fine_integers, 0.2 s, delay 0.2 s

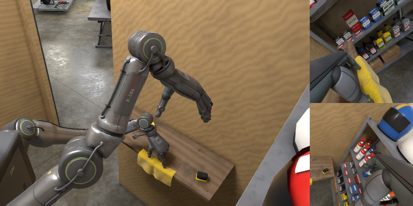R 709 14 630, 0 0 -100, 100 0 0, 114, tips 18 -13 147, 25 124 148, 5 125 149, -15 125 145, -33 123 122. L 711 348 19, 0 0 -100, -69 72 0, 64, tips 18 0 150, 17 -111 151, 7 -52 77, -12 -50 69, -25 -48 63. Camera 550 -547 1081, 11 80 -59, 99 -10 6
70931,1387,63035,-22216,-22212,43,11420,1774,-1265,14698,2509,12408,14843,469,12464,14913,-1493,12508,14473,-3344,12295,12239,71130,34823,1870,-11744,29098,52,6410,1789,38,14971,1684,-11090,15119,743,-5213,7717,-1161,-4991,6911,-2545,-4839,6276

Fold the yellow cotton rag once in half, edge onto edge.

70963,1450,63016,-22215,-22216,58,11420,1774,-1263,14699,2510,12406,14843,469,12463,14914,-1494,12507,14473,-3344,12294,12240,73587,37390,1335,-11739,29198,214,7565,1844,995,14743,1820,-12118,14831,697,-5192,8629,-1161,-4792,7685,-2481,-4632,6942
